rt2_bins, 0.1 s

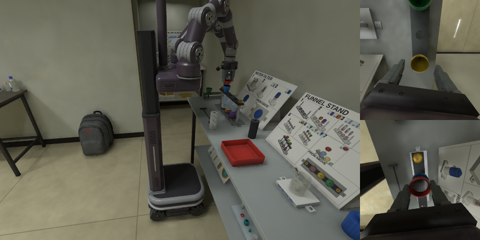R 383 77 227, 0 0 -100, 100 9 0, 52. L 485 324 121, 0 0 -100, 17 99 0, 76. Base. Camera -114 -1056 533, 13 88 -46, 99 -14 0

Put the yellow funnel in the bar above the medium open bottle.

0 128 128 128 128 128 128 141 129 129 122 128 128 128 48 128 128 128
